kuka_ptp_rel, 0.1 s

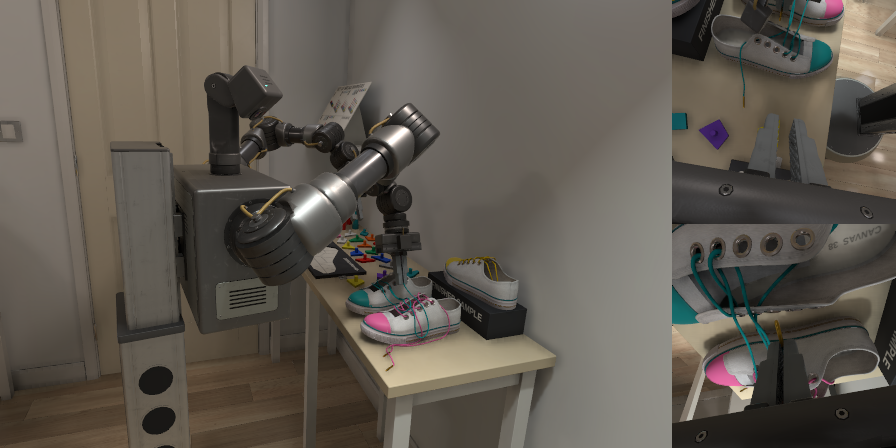R joints 122 -11 -124 92 -73 36 -81, 480 -65 101, -5 -35 -93, 99 -14 0, 2. L joints 123 47 -110 111 -49 39 73, 481 181 214, -8 -58 -81, -99 13 0, 12. Torso joints 609. Base. Camera -154 -898 507, 45 86 -25, 89 -46 4

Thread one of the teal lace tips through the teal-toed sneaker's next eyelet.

R: PTP_REL {A1 -0.14, A2 -0.31, A3 -0.01, A4 -0.39, A5 -0.08, A6 0.16, A7 0.17}
R: GRIP(5.7)
